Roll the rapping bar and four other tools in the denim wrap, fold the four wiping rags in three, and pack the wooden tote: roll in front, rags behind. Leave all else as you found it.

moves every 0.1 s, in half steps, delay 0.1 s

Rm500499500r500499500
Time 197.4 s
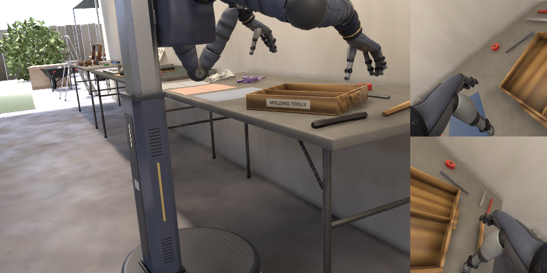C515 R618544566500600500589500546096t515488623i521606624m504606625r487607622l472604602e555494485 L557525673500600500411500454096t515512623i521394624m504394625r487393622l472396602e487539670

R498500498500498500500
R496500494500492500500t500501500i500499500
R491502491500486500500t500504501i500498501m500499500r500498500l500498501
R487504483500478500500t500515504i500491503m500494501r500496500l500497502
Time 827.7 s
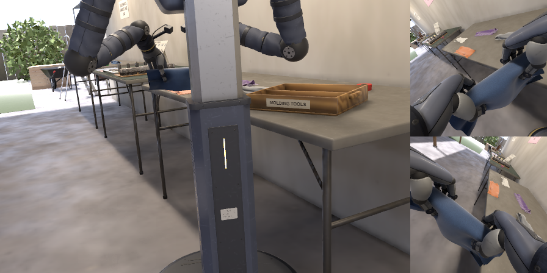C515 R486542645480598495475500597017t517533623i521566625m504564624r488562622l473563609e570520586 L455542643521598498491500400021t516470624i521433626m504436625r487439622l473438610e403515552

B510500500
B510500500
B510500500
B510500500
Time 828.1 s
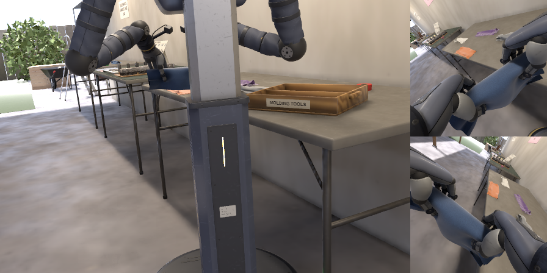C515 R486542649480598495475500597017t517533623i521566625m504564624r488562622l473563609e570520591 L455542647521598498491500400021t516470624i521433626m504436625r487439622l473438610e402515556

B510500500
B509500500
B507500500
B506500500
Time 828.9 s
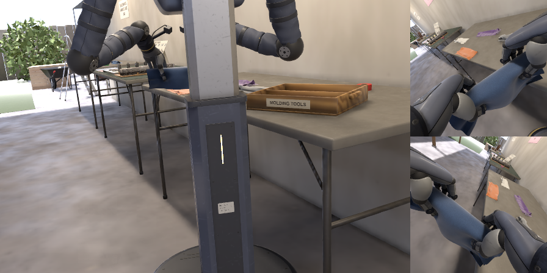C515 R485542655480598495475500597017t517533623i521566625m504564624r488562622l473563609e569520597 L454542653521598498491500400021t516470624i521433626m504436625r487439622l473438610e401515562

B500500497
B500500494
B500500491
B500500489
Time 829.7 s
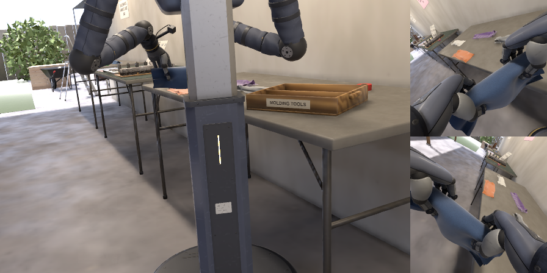C515 R490542655480598496480500598017t517533623i521566625m504564624r488562622l473563609e571520594 L459542654521598497486500401021t516470624i521433626m504436625r487439622l473438610e402515566

B500500483
B500500482
B500500483
B500500483
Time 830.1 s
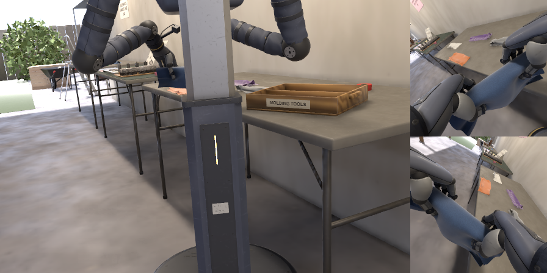C515 R495542655480598497485500599017t517533623i521566625m504564624r488562622l473563609e573520590 L464542656521598496481500402021t516470624i521433626m504436625r487439622l473438610e403515571

B500500484
B500500485
B500500486
B500500487
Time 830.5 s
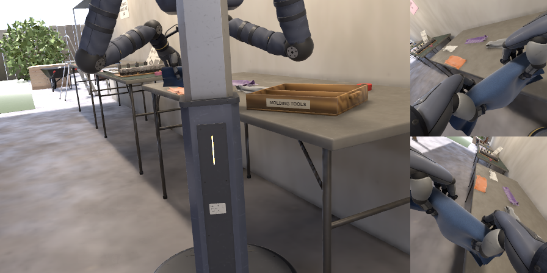C515 R500542655479598498489500599017t517533623i521566625m504564624r488562622l473563609e574520586 L469542658520598495476500403021t516470624i521433626m504436625r487439622l473438610e404515575

B500500489
B500500492
B500500494
hold
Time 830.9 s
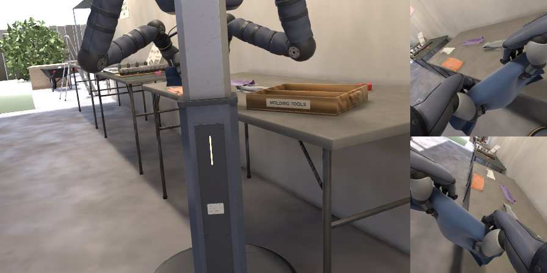C515 R503542655479598498492500600017t517533623i521566625m504564624r488562622l473563609e575520584 L472542658520598494474500404021t516470624i521433626m504436625r487439622l473438610e404515578

B500500499
B500500499
B500500496
Rt500515495 Lt501481494 B500500494
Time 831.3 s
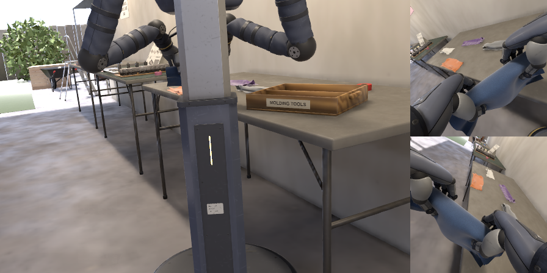C515 R503542655479598498493500600017t517533623i521566625m504564624r488562622l473563609e576520583 L473542659520598494473500404021t516470624i521433626m504436625r487439622l473438610e405515579

Lm500504498 B500500492
Lt501481494 B500500490
B500500487
B500500486
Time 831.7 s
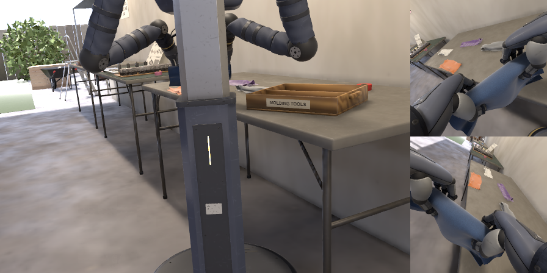C515 R506542655479598499495500600017t517533623i521567625m504564625r488562622l473563609e576520581 L475542659520598494471500404021t516470624i521432626m504436625r487439622l473438610e405515581

B500500485
B500500484
B500500483
B500500483
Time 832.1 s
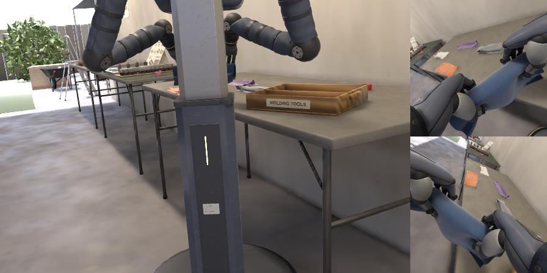C515 R511542654479598500500500600017t517533623i521567625m504564625r488562622l473563609e577520578 L480542660520598493466500406021t516470624i521432626m504436625r487439622l473438610e407515585

B500500482
B500500482
B500500483
B500500485
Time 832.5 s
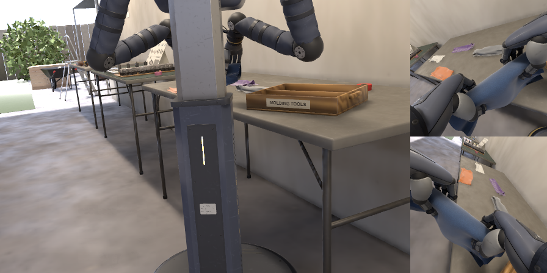C515 R516542653479598501505500600017t517533623i521567625m504564625r488562622l473563609e579520573 L486542661519598492461500408021t516470624i521433626m504436625r487438622l473438610e408515590

B500500485
B500500486
Lr501504498 B500500488
B500500491
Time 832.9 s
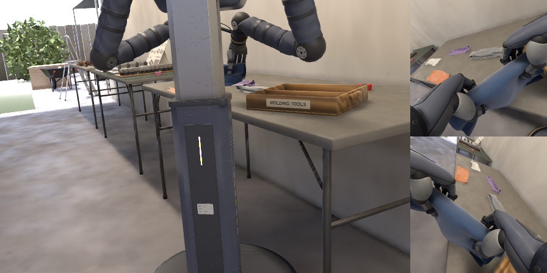C515 R520542653479598502509500600017t517533623i521567625m504564625r487562622l473563609e580520570 L491542661519598491457500410021t516470624i521432626m504436625r487438622l473438610e410515594

Lt499497499i500505499m500501500r500503499 B500500492
Lt500490498i500508498m500501500 B500500494
Lt501483495i500512497m500503499r500502499
Lt501480494i500513497m500504499r500503499 B500500499
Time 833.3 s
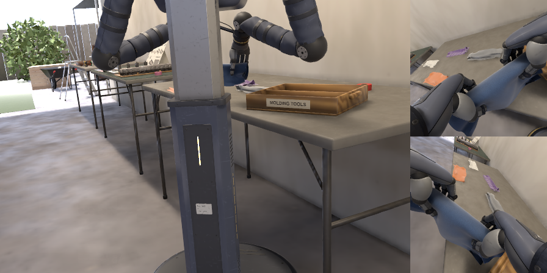C515 R522542652480598502512500599017t516534623i521567625m504564624r488561622l473563609e580520567 L493542661519598491455500410022t516471624i521432626m504436625r487439622l473438610e411515596

Lt501480494 B500500498
B500500496
Li499513496 B500500494
B500500492
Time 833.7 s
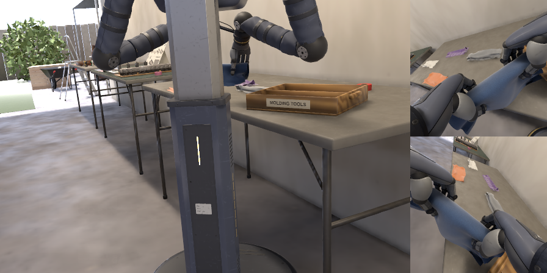C515 R523542652480598503512500599017t516534623i521567625m504564624r488561622l473563609e580520567 L494542661519598490455500411021t516470624i521432626m504436625r487440622l473438610e411515596

B500500490
B500500488
B500500486
B500500485
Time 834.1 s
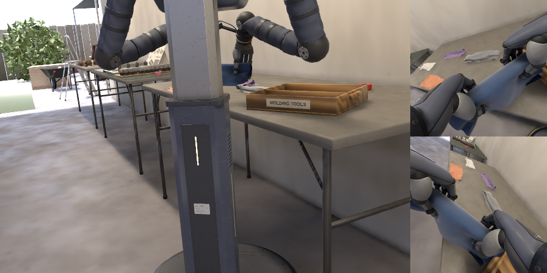C515 R526542651480598503515500599017t516534623i521567625m504564624r488561622l473563609e580520565 L497542661518598490452500412021t516470624i521433626m504437625r487440622l473438610e413515599

B500500484
B500500483
B500500483
B500500483
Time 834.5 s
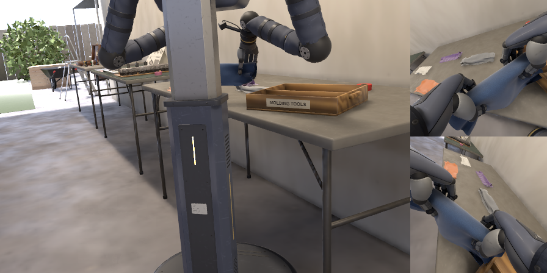C515 R531542649480598504520500598017t516534623i521567625m504564624r488561622l473563609e581520561 L502542661518598489448500415020t516470624i521433626m504437625r487440622l473438610e415515603

B500500483
B500500483
B500500484
B500500485
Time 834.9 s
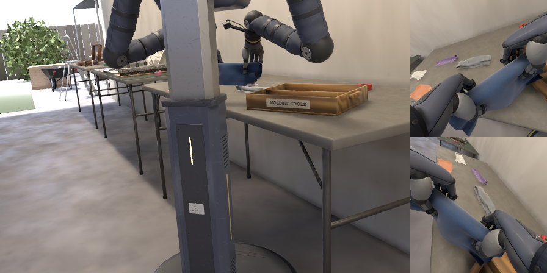C515 R536542647480598505525500597017t516534623i521567625m504564624r488561622l473563609e581520556 L508542661517598488444500417020t516470624i521433626m504437625r487440622l473438610e418515607

B500500486
B500500488
B500500490
B500500492
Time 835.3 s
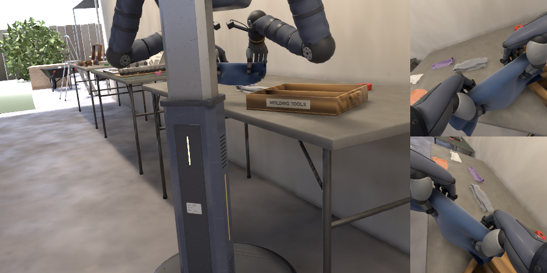C515 R540542646480598506529500596017t516534623i521567625m504564624r488561622l473563609e581520553 L512542660517598487440500420021t516470624i521433626m504437625r487440622l473438610e420515610

B500500493
hold
B500500497
B500500492
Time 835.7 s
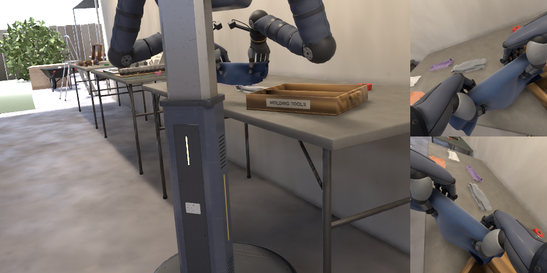C515 R541542645480598506530500595017t516534623i521567625m504564624r488561622l473563609e581520551 L514542660516598487439500421021t516470624i521433626m504437625r487440622l473438610e421515612

B500500480
B500500465
L504498498 B500500451
R504498498 B500500439
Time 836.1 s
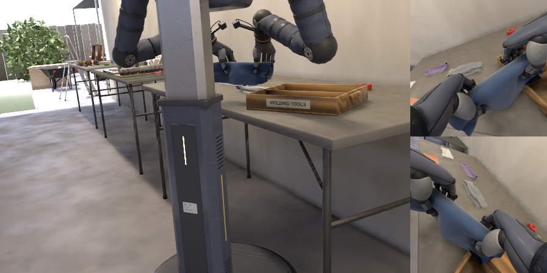C515 R548542642481598508537500593016t516534623i521567625m504564624r488561622l473563609e581520546 L521542658516598486433500425020t517470624i521433626m504437625r487440622l473438610e424515616

B500500432
B500500427
R500498498 B500500426
B500500427
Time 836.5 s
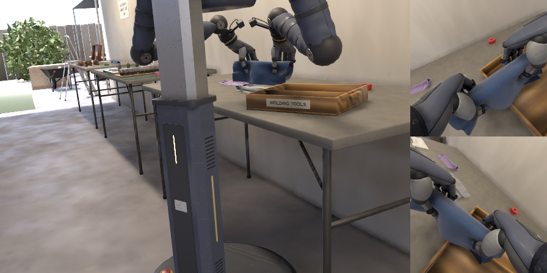C515 R565542629483598511555500583016t516534623i521567625m504564624r488561622l473563609e578520530 L543542651512598483420500440020t517470624i521433626m504437625r487440622l473438610e438515628

B500500432
B500500441
B500500452
R498498500 B500500465
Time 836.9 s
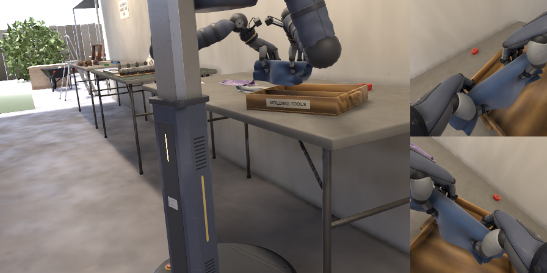C515 R579542614485598515570500571016t516534623i521567625m504564624r488561622l473563609e572520514 L561542640509598481410500457020t517470624i521433626m504437625r487440622l473438610e455516638

B500500479
R498498502 L498498502
L496498502
R498498502
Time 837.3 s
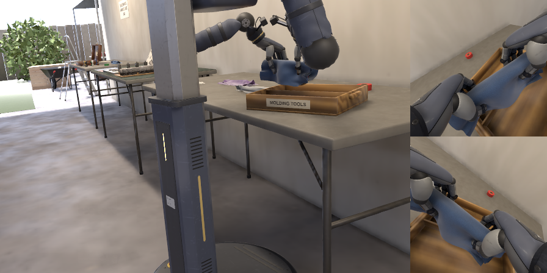C515 R582542610486598515574500567016t516534623i521567625m504564624r488561622l473563609e569520509 L565542637508598481408500462020t517470624i521433626m504437625r487440622l473438610e461515641

hold
hold
hold
hold
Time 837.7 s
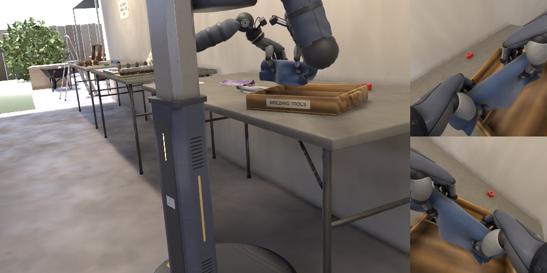C515 R581542611486598515574500567016t516534623i521567625m504564624r488561622l473563609e569520509 L565542637508598481408500462020t517470624i521433626m504437625r487440622l473438610e461515641

hold
R502500496500498500500 L500500494500498500500
R505500490500494500500 L499502486500494500500
R509502479500490500500 L500504472500490500500
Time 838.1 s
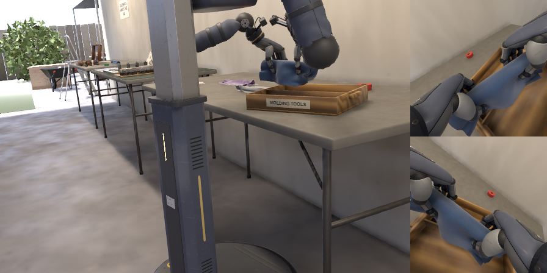C515 R582542610486598515573500568016t516534623i521567625m504564625r488561622l473563609e570520509 L565543636508598481408500460020t517470624i521433626m504437625r487440622l473438610e461516641

R512506473500486500500 L501506460500486500500m501504498
R514508469500482500500 L503508454500484500500
R516508469502482500500 L502508452500482500500
R516508469502482500500 L500508452500482500500
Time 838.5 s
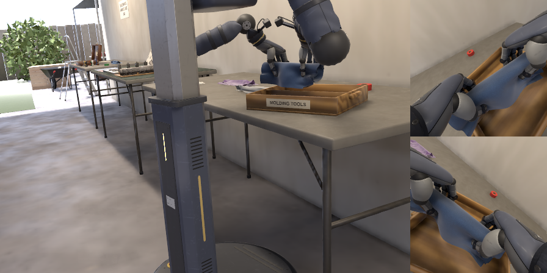C515 R584544604485598513565500576017t516534623i521567625m504564625r488562622l473563609e574517502 L565544628510598482413500451021t516470624i521433626m504436625r487439622l473438610e461519632

R516510469500482500500 L500508452500482500500
R516512469500482500500 L501510454500484500500
R514514473500484500500 L501514458500484500500
R511520479500488500500 L500520468500488500500
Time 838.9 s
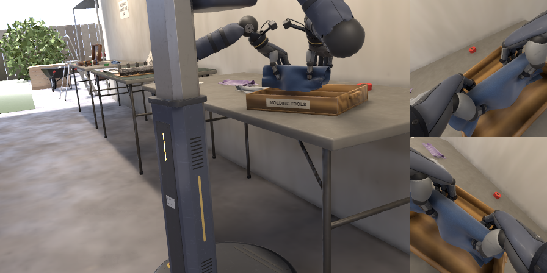C515 R588546598483598512555500584017t516534623i521567625m504564625r488562622l473563609e579512493 L566547619513598483420500440021t516470624i521433626m504436625r487439622l473438610e462522620

R507528485500492500500 L499526480500492500500
R501536492 L497534492
R498540496500498500500 L500538500
R498540498 L500538502
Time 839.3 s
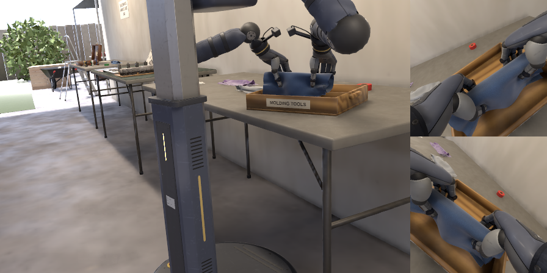C515 R589553595482598511551500586017t516534623i521566625m504564625r488562622l473563609e580510488 L566553615513598484423500436021t516470624i521433626m504436625r487439622l473438610e461522613

R498538500 L498536500
R496534496 L496532496
R493528492 L493526492
R491520491 L491520491
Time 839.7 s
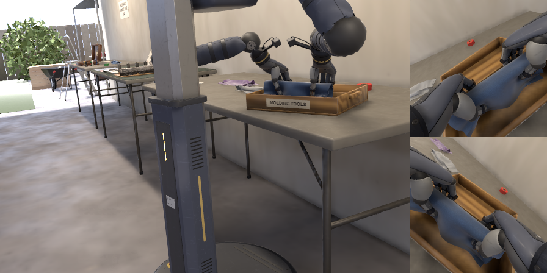C515 R588561595482598511550500586017t516534623i521567625m504564625r488562622l472563609e578511488 L565561615513598484423500436021t516470624i521433626m504436625r487439622l473438610e459522613

R491516489 L491518489
R491516489 L491516489
R493514490 L491512491
R495510492 L493508492
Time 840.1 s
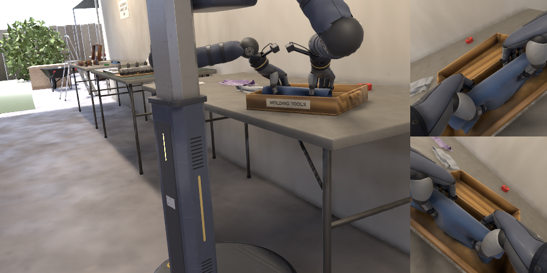C515 R587565592482598511550500586017t516534623i521567625m504564625r488562622l473563609e576511486 L563565613513598484423500436021t516470624i521433625m504436625r487439622l473438610e457522611

R496506494 L496506494e496498504
hold
hold
hold
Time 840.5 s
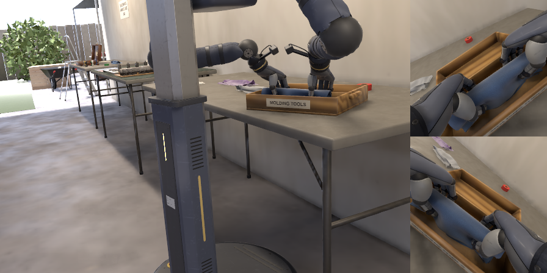C515 R586566592483598511550499586016t516534623i521566625m504564625r488562622l473563609e575511485 L563566612514598484423500436020t516470624i521433625m504436625r487439622l473438610e456521611

hold
L498500498
R498504500t500512496i499490498 L498502498t500482494i500512497r501503499
Rt500511497i499491498 Lt500490497i500508498m500502499r501500499l500498500
R498508498t500509497i500492498m501498499 L500504500t499500500i500502500m500499500r500495500l500494500
Rt500503499i500495499m501499500r500501499l500503500 Lt499503500i500501500m500498500r500494500l500493500
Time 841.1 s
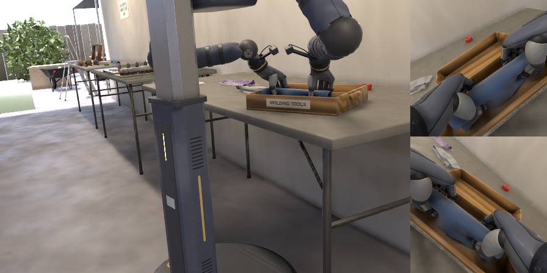C515 R586566592483598511550499586017t516534623i521567625m504564625r487562622l473563609e575511486 L563566612514598484423500436021t516470624i521433626m504436625r488439622l473438610e456521611

Rt499494501i500501500m500504501r500506500l500507500 L500502500t499505500i500499500m499494501r500492500l500493500
R500504502t499492501i500502500m500504501r500507500l500508500 L500502500t499505500m499494501r500496500
R500504502t498492501i500502500m500504500r500506500 Lt499504500i500499499m500497500
Rt499494501i500502500 Lt499502500
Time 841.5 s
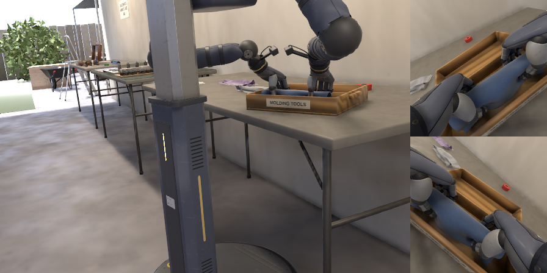C515 R586567591482598511550500586024t516528624i521568625m504567625r487567622l472569609e575511486 L563567611513598484423500436029t515476624i521431626m504431626r488431622l473430610e456521611

Rt499494500i500504500m500503500r500504500l500504500 Lt499503500i500497500m500498500r500497500l500497500
Rt499495500i500503500r500503500l500503500 L500500502i500497500m500498500
Rt500499500 Li500497500
R502500502 Li500499500
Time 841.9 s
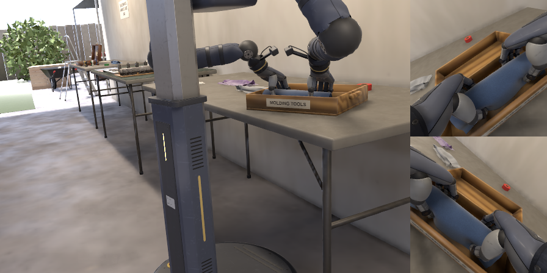C515 R586567592482598511550500586036t515520624i521572625m504571625r487572622l472574609e574511486 L563567611513598484423500436036t515479625i521428625m504429625r487429622l473427610e456521611

Rt500499500i500503500m500504500r500504500l500504500 Lt500503500i500497500m500497500r500496500l500496500
hold
R500498500 L502498502i500498500m500497500
hold
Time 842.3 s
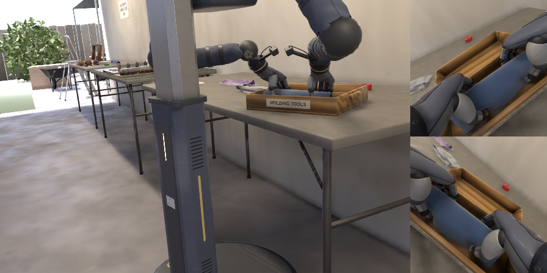C515 R586567592482598511550500586040t515519625i521574626m504574625r487575622l472577609e575511486 L563567612513598484423500436041t515482625i521425625m504426625r487425622l473423610e456521611

Rt500496500i500504500m500504500r500503500l500504500 Lt500503500i500497500m500496500r500497500l500496499
R502500502 Lr500497500
Lt501503500l500497500
Lt501500500
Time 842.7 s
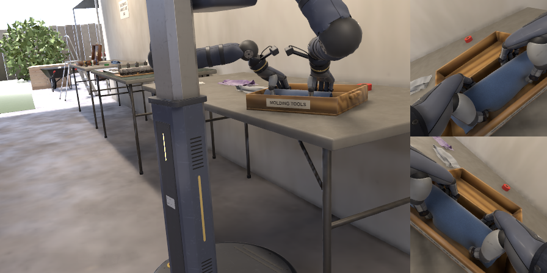C515 R586567592483598511550499586047t515516625i521578626m504578625r487578622l472581609e575511486 L563567612513598484423500436047t515485625i521423625m504422625r487422622l473420609e457521611

R500498500t500497500i500503500m500503500r500504500l500503500 L500500502t500503500i500496500m500496500r500496500l500497500
R500496500i500503500m500503500 L500498502l500497500
R500490502t501495500i500505500m500505500r500506500l500505500 L502490502t500505500i500494500m500495500r500494500l500496500
R502482500l500503500 L502480502l500497500
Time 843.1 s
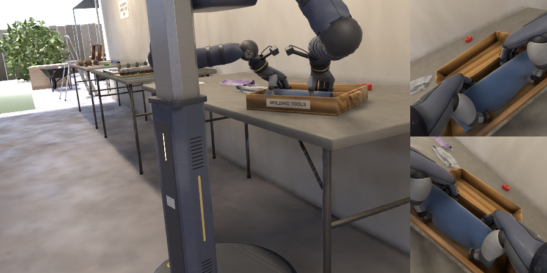C515 R586567592482598511550500586052t514513625i521581626m504581625r487581622l472584609e575511486 L563567612513598484423500436054t515488625i521419625m504419625r487419622l473417609e457521611

R502474500t500494500i500505500m500505500r500505500l500504500 L500472500t500505500i500495500m500495500r500495500
R502466500t500496500 L500466500t500503500
R500460500t500495500i500505500m500505500r500504500l501502500 L500462500t500504500i500496500m500495500r500496500l500494499
R500460500r500503500l501502500 L500460500r500497500
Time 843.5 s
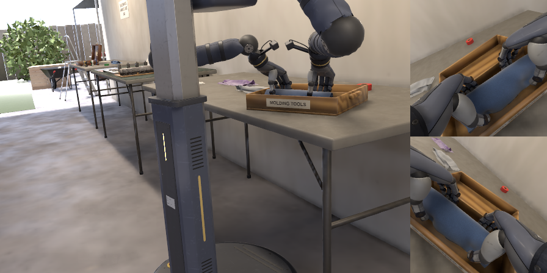C515 R587562592482598511550499586063t515508625i521586626m504586625r487587622l472589609e576510486 L563561612513598484423500436064t515493625i521413625m504414625r487413622l473414609e457521611

R500466500t500497500i500503500m500503500r500503500l500503499 L500466500t500503500i500497500m500497500r500497500
R500474500 L500476500
R500486500 L500486500
R500494500
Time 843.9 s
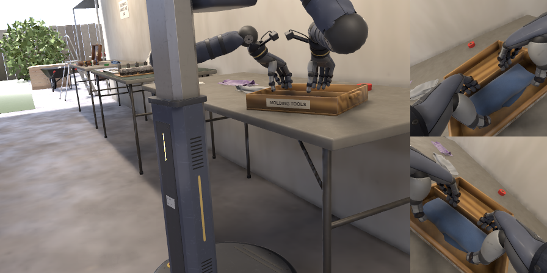C515 R587554592483598511550499586070t515504625i521590626m504590625r487590622l473590609e578509485 L563554612513598484423500436071t515496625i521410625m504410625r487410622l473408608e458522611

hold
hold
hold
R504494502498502500500l500501500 L500494504502498502500t500498500i500502500m500501500e505502512
R508486501498504498500t500502500i500498500m500498500r500498500l500499500 L501484510502496502500t500493500i500504500m500502500r500503500l500502501e509502519
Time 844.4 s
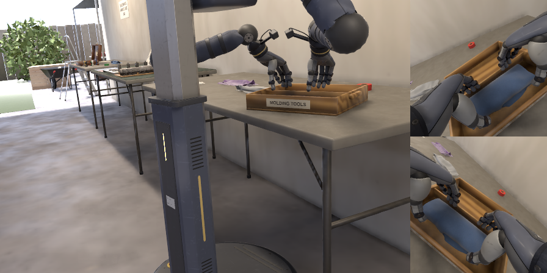C515 R587553592482598511550499586071t515504625i521590626m504590625r487591622l472591609e578509485 L563554612513598484423500436071t515496625i521410625m504410625r487409622l473408608e458522611

R518472505498508496500t500504500m500499500 L499472520504492504500t500499500i500501500m500501500e517504517
R527460506496512494500t500502500i500498500m500497500r500497500l500497501 L500460528504490506500t500494500i500504500m500503500r500504500l500504501e524504520
R531452508493512492500t500502500m500499500r500497500 L498454532506488506500t500499500i500502500m500503500e529504518
R531450508493512492500t500507500i500496500m500497500r500495500l500496500 L499452536507486508500t500497500m500501500r500504500l500504500e534502526
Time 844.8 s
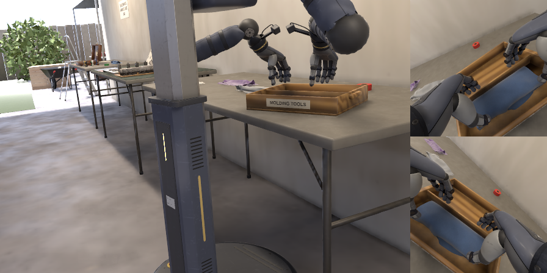C515 R590548593485598510555500583067t515507625i521588626m504588625r487589622l472590609e580510488 L563548616512599487427500432065t515492625i521413625m504412625r487412622l473411609e462522615

R531452508495512492500t500504500m500496500l500497500 L499452536507486508500t500491499i500505500m500503499e538502525
R529456508495512492500t500503500i500496500m500495500r500497500l500498500 L500454532506488506500t500501500i500501500m500501500r500503500l500502500e540500529
R520468505496510494500t500502500i500499500m500499500 L502466522504492506500t500496500i500504500m500503500e532502520
R512478503496506496500t500509499i500496499m500498499 L501478512502494504500t500503500i500501500m500503500e523500510
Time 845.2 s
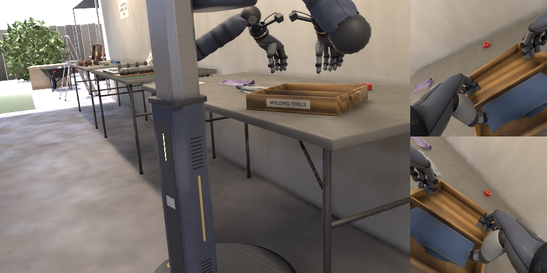C515 R597538594492599507562500578058t515511625i521584626m504584625r487584622l472586609e583510493 L563538624508599493434500425055t515486624i521417625m504415625r487416622l473415609e469523620

R504490502t500502500i500498500m500499500 L500490504502498502500i500501500e510500501
Rt500498500i500499500 L500496502
hold
R500500500
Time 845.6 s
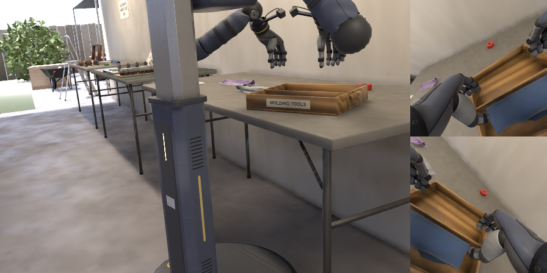C515 R599535595494600505565500576053t515514624i521582625m504583625r487583622l473585610e584510496 L563535626507600495435500424056t515489624i521418625m504418625r487417622l473415609e472523622

hold
B500500504
B500500510
B500500519
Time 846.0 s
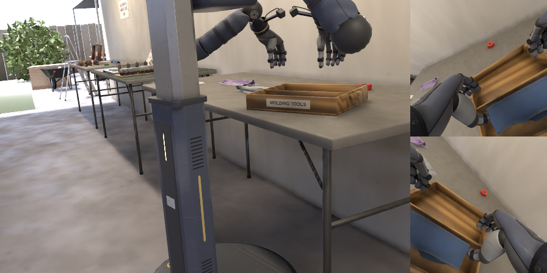C515 R599535595493600505564500577055t515512624i521582625m504582625r487583622l473585610e584510496 L562535626507600495436500423056t515489624i521418625m504418625r487417622l473415609e472523622

B500500527
R498500502 B500500535
L498500500 B500500542
L498500500 B500500548
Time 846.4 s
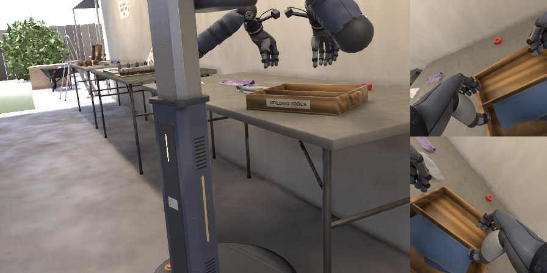C515 R594535604493600504557500582055t515512624i521582625m504582625r487583622l473585610e588510503 L556535632507600495443500418056t515489624i521418625m504418625r487417622l473415609e467523620

L498500500500498500500 B500500554
B500500560
B500500566
R498500502 B500500571
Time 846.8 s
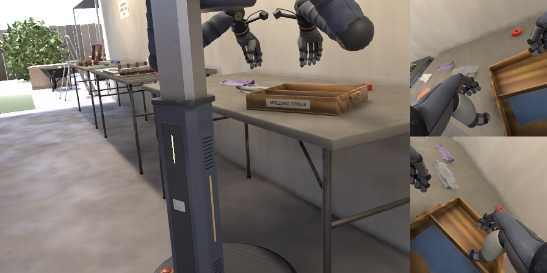C515 R585535619492600503543500590055t515512624i521582625m504582625r487583622l473585610e595510518 L542535640508600497458500409056t515489624i521418625m504418625r487417622l473415609e457523614

B500500575
L498500500 B500500578
B500500581
B500500584
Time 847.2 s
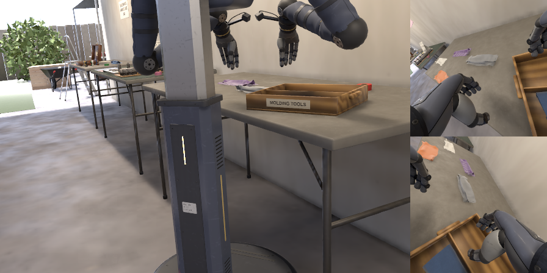C515 R567535638492600501522500598055t515512624i521582625m504582625r487583622l473585610e600510540 L521535648508600498479500402056t515489624i521418625m504418625r487417622l473415609e444523604

B500500585
B500500586
B500500586
B500500585
